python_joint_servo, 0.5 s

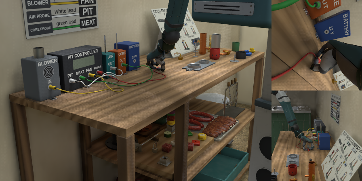R joints 13 82 76 -23 -37, 699 -155 798, 16 -41 -90, 96 28 4, 3, tips 18 33 103, 19 60 103, 6 44 70. Torso joints 803. Base. Camera -511 832 1192, 78 -55 -30, -58 -81 -2
arm.servo_j([0.225, 1.424, 1.318, -0.406, -0.653])
arm.gripper.move(0.003)
arm.move_thumb(0.018, 0.033, 0.103)
arm.move_index(0.019, 0.060, 0.103)
arm.move_middle(0.006, 0.044, 0.070)
torso.move(0.803)
base.move(0.000, 0.000, 0.000)

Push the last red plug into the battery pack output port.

arm.servo_j([0.215, 1.289, 1.468, -0.462, -0.741])
arm.gripper.move(0.009)
arm.move_thumb(0.017, 0.029, 0.106)
arm.move_index(0.018, 0.063, 0.107)
arm.move_middle(0.006, 0.044, 0.064)
